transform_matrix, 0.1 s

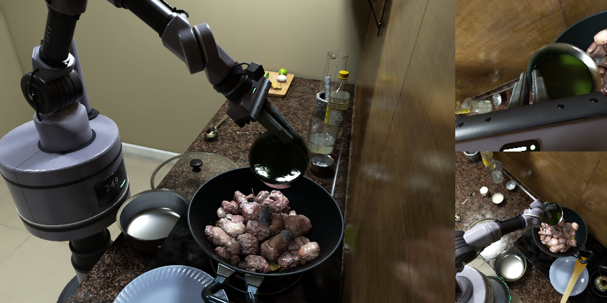R 668 -23 377, 66 23 -71, -5 -93 -36, 9. Camera 754 -688 764, -26 79 -55, 95 32 1
matrix: 0.746 -0.051 0.664 0.668 -0.273 -0.933 0.235 -0.023 0.608 -0.357 -0.709 0.377; gripper: 0.009

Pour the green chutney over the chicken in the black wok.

matrix: 0.735 -0.044 0.676 0.667 -0.364 -0.867 0.340 -0.034 0.571 -0.497 -0.653 0.385; gripper: 0.000
